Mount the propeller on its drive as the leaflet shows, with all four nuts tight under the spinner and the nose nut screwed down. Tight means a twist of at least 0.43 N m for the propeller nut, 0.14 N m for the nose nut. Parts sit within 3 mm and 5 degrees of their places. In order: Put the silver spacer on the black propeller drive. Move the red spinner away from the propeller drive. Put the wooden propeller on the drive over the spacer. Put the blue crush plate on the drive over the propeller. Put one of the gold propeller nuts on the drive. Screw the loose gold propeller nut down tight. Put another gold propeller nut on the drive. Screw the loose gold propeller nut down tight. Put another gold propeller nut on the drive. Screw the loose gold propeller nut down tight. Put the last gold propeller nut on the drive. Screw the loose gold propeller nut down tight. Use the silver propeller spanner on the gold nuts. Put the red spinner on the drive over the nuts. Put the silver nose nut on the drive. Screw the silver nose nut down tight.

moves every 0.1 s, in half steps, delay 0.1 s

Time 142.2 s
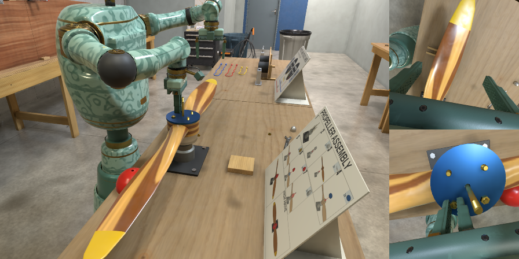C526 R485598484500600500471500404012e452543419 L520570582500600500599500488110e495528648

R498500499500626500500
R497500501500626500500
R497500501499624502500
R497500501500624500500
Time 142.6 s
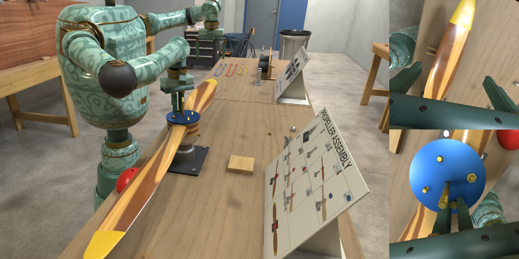C526 R486598484500600500407500463012e452549420 L520570582500600500599500488110e495528648

R498500499500608500514
R498500499500526500509
R498500499500434500500
R500498500500384500500
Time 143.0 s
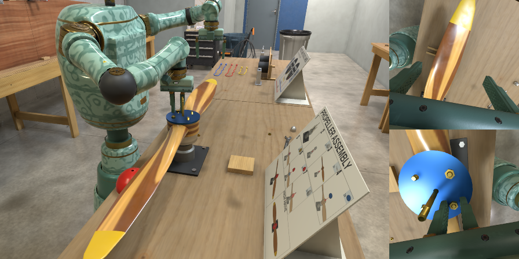C526 R485599483500600500400500506021e451554421 L520570581500600500599500488110e495528648

R499498502500374500500
R499498502500374500500
R499500502500376500500
R500500500500374500500
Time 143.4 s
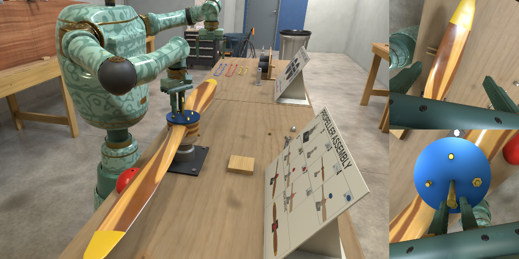C526 R485599484500600500441500419021e452546419 L520570581500600500599500488110e495528648

R500498500500374500500
R500498500500376500500
R498498499500376500500
R498498499500378500500
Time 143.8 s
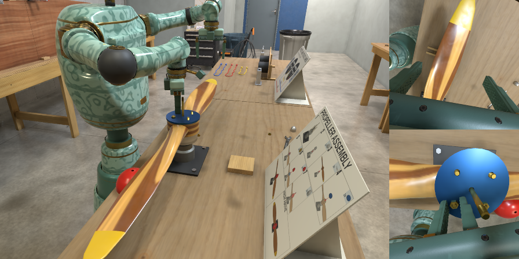C526 R485599484500600500516500401021e453540419 L520570581500600500599500488110e495528648

R498496499500376500500
R499498502500374500500
R499498502500376500500
R500498500500376500500
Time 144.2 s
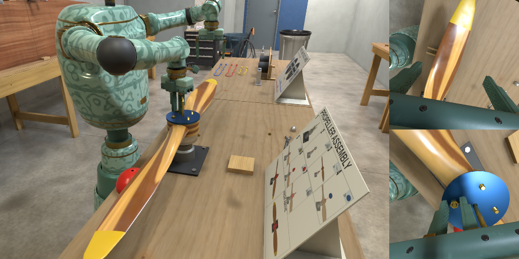C526 R485598484500600500587500451021e453534419 L520570581500600500599500488110e495528648

R500498500500376500500
R500500500499376502500
R499500502499374502500
R500498500500374500500
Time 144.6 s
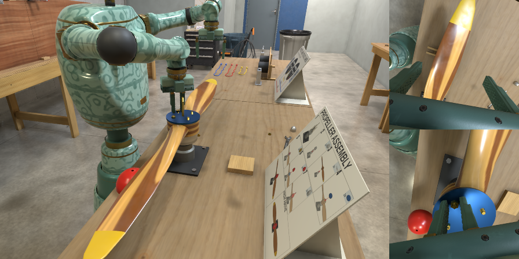C526 R485598484500600499593500537021e454529420 L520570581500600500599500488110e495528648

R498498499500376500500
R498500499500376500500
R500500500500376500500
R500498500499374502500
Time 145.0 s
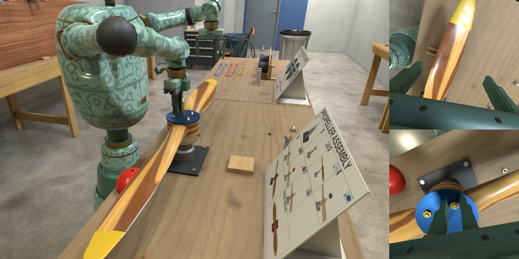C526 R485598483501600500519500598021e454523421 L520570581500600500599500488110e495528648

R500498500499382502500
R498498499500424500500
hold
R498500499500496500500
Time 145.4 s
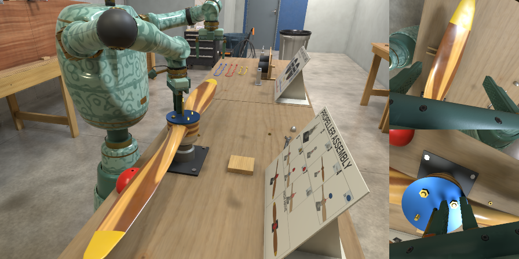C526 R485598483500600500463500593021e454520422 L520570582500600500599500488110e495528648

hold
R499500502500508500486
R499498502500550500500
R497498501500596500500
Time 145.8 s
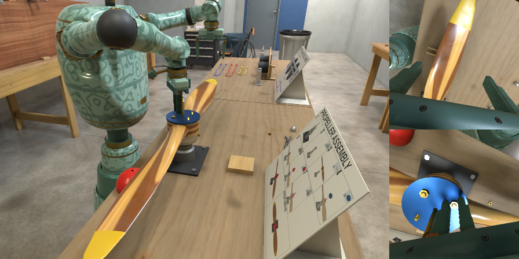C526 R485598483500600500468500595012e454520422 L520570582500600500599500488110e495528648

R499498502500620500500
R499498502500624500500
R499498502500626500500
R497498501500626500500
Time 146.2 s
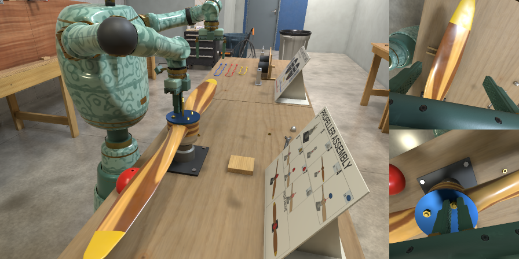C526 R485598484500600500549500587012e454524421 L520570581500600500599500488110e495528648

R497498501501626498500
R497498501501626498500
R497498501500624500500
R497498501500624500500
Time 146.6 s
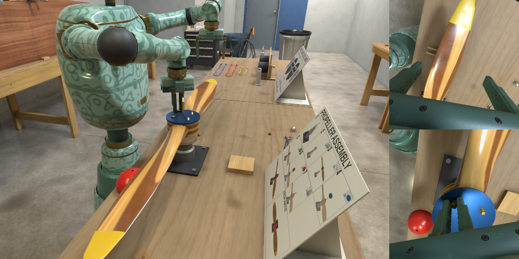C526 R485598484500600500600500504012e454531420 L520570581500600500599500488110e495528648

R497498501500624500500
R497498501500626500500
R497498501500624500500
R497498498500624500500
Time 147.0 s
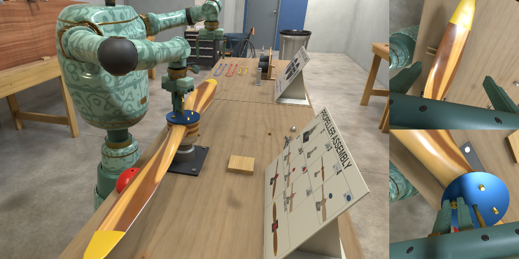C526 R485598484500600500574500432012e453535420 L520570581500600500599500488110e495528648

R496498500500624500500
R496498500500626500500
R496498500500626500500
R496498500500626500500
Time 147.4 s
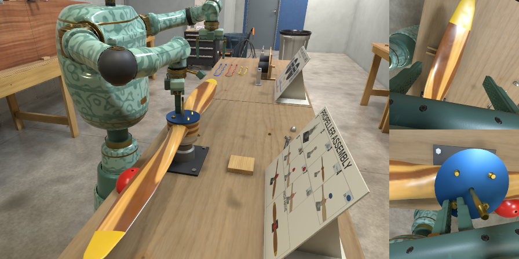C526 R485599484500600500493500400012e453541419 L520570581500600500599500488110e495528648

R496498500500624500500
R496498500500624500500
R497498501500626500500
R497498501500624500500
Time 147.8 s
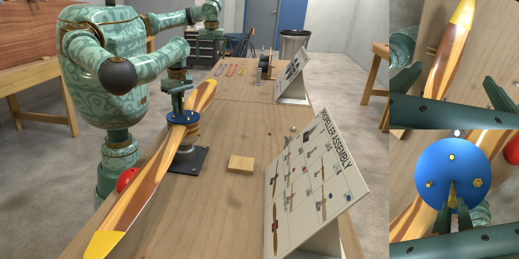C526 R486599484500600500412500452012e452549420 L520570582500600500599500488110e495528648

R497498501500626500500
R497498501500608500515
R497498501502526501509
R497500501502434501500
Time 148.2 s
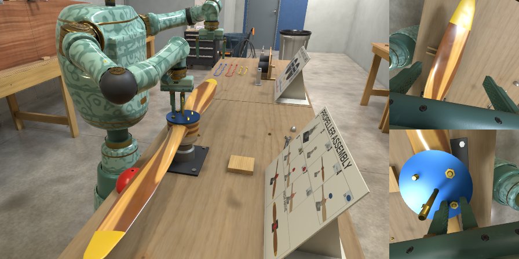C526 R485598484500600500402500518023e451554421 L520570581500600500599500488110e495528648

R498500499500384500500
R500498500500376500500
R500498500500376500500
R500498500500374500500
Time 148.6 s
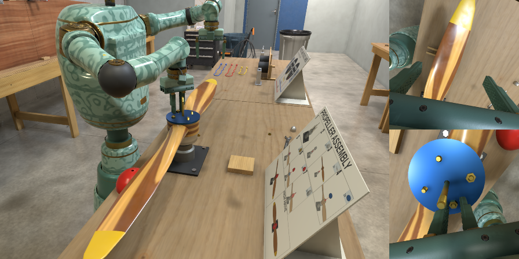C526 R485598484500600500418500443021e452549420 L520570581500600500599500488110e495528648

R498498499500376500500
R497498501500376500500
R497498501500374500500
R500498500500376500500
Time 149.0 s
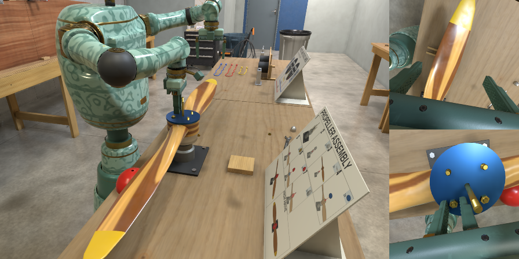C526 R485598484500600500493500400021e453542419 L520570581500600500599500488110e495528648

R500498500500374500500
R500498500500374500500
R500498500502374501500
R500498500502376501500
